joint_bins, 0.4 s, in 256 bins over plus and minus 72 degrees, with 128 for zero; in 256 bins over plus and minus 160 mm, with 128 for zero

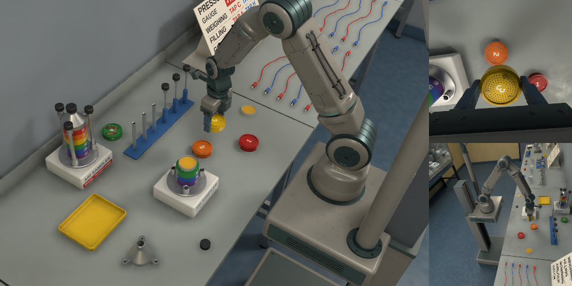R joints -8 34 -18 119 20 30 -23, 493 -57 151, 0 -1 -100, -4 -100 1, 69. Torso joints 614. Base. Camera -51 996 1249, 32 -63 -71, -85 -52 8

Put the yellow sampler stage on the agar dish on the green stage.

116 120 129 131 122 132 132 137 128 128 128 128
